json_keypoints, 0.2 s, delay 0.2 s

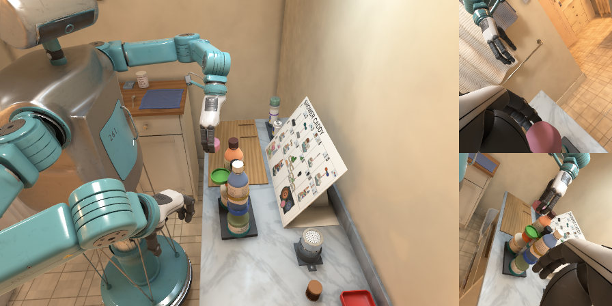R 334 -379 322, 1 0 -100, 50 86 0, 73, tips 15 3 124, 21 90 126, 4 90 125. L 410 -69 303, -1 1 -100, 12 99 1, 44, tips 15 -17 124, 22 -76 126, 4 -76 125. Base. Camera 448 -692 787, 2 76 -65, 100 -5 -3
{"right": {"points": [333.1, -379.2, 442.2, 310.6, -419.1, 322.0, 357.0, -339.0, 322.4], "thumb": [15.2, 2.9, 124.5], "index": [20.8, 90.5, 125.5], "middle": [4.2, 90.4, 125.0]}, "left": {"points": [411.0, -70.3, 423.0, 413.8, -37.3, 303.3, 406.0, -100.5, 302.6], "thumb": [15.2, -17.2, 124.2], "index": [21.5, -75.7, 125.6], "middle": [3.8, -76.3, 125.4]}, "base": [0.0, 0.0, 0.000]}

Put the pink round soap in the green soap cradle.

{"right": {"points": [332.9, -379.6, 441.8, 310.4, -419.3, 321.5, 356.9, -339.2, 322.1], "thumb": [15.3, 3.4, 124.4], "middle": [4.2, 90.6, 125.0]}, "left": {"points": [430.5, -120.6, 383.6, 435.0, -96.2, 263.6, 425.0, -144.4, 263.6], "thumb": [16.0, -27.0, 122.6], "index": [21.2, -68.0, 124.6], "middle": [4.0, -72.9, 124.8]}, "base": [-0.1, 0.1, 0.000]}
